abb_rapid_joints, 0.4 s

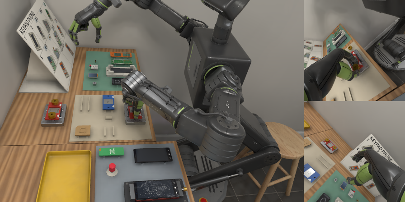R joints 115 19 -83 82 -95 82 -134, 531 0 221, 0 0 -100, 94 35 0, 62, tips 15 8 124, 24 85 125, 7 85 125, -10 41 66, -21 39 60. L joints 123 72 -117 124 128 -62 -49, 327 201 44, -1 1 -100, 4 100 1, 17, tips 16 -30 124, 24 -61 126, 6 -63 125, -9 -40 61, -20 -40 55. Torso joints 236. Camera 374 932 656, -11 -79 -60, -99 4 12
T_ROB_R: MoveAbsJ [114.5,18.9,-82.6,82.4,-95.1,81.7,-134.1], vmax, fine, tool0;
T_ROB_R: g_MoveTo 62.4;
T_ROB_R: Set_thumb [15.4,8.0,124.1];
T_ROB_R: Set_index [23.8,85.3,125.3];
T_ROB_R: Set_middle [6.5,85.4,124.9];
T_ROB_R: Set_ring [-10.0,40.6,65.9];
T_ROB_R: Set_little [-21.4,39.1,59.5];
T_ROB_L: MoveAbsJ [122.7,71.6,-117.2,124.4,127.5,-61.9,-49.1], vmax, fine, tool0;
T_ROB_L: g_MoveTo 17.2;
T_ROB_L: Set_thumb [15.5,-29.9,124.3];
T_ROB_L: Set_index [23.9,-61.3,126.0];
T_ROB_L: Set_middle [6.2,-62.9,125.1];
T_ROB_L: Set_ring [-9.4,-40.2,60.7];
T_ROB_L: Set_little [-20.4,-39.7,54.6];
Set_torso [236.4];

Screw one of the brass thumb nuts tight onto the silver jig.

T_ROB_R: MoveAbsJ [114.4,19.0,-82.6,82.7,-95.2,81.6,-133.9], vmax, fine, tool0;
T_ROB_R: g_MoveTo 62.7;
T_ROB_R: Set_thumb [15.5,7.7,124.1];
T_ROB_R: Set_index [23.8,84.9,125.3];
T_ROB_R: Set_middle [6.5,85.6,125.0];
T_ROB_R: Set_ring [-10.0,40.6,66.0];
T_ROB_R: Set_little [-21.1,39.2,59.0];
T_ROB_L: MoveAbsJ [116.7,63.9,-112.9,116.7,135.6,-73.3,-72.9], vmax, fine, tool0;
T_ROB_L: g_MoveTo 2.4;
T_ROB_L: Set_thumb [15.6,-42.0,121.2];
T_ROB_L: Set_index [22.9,-53.3,123.1];
T_ROB_L: Set_middle [6.0,-57.8,123.0];
T_ROB_L: Set_ring [-10.4,-41.2,56.9];
T_ROB_L: Set_little [-20.8,-40.7,51.3];
Set_torso [237.5];
